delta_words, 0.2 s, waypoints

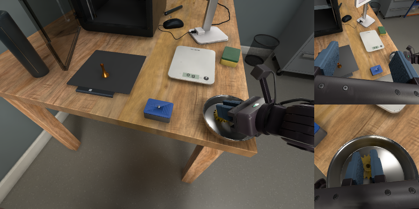R 190 330 240, -43 61 67, 85 1 53, 17. L -156 -52 251, 59 35 73, 77 3 -64, 94. Camera 375, 0 79 61, 100 0 0

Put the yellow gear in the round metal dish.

R right 1 down 4 tipaway 0 open 15 L right 0
